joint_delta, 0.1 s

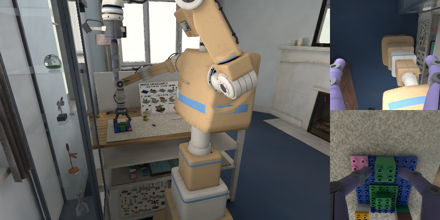R joints 62 53 -78 63 -71 -10 94, 393 -476 54, 1 1 -100, 100 6 1, 42, tips 0 -30 146, 0 29 146. L joints 155 -5 -144 66 -81 77 -137, 397 182 545, 4 0 -100, 0 -100 0, 126, tips 0 75 146, 0 -74 147. Torso joints 582. Base. Camera 389 796 641, -22 -91 -35, -97 24 -1

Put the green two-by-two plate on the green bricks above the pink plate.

R510508505514484499508501t500500500i500500500 B500500500
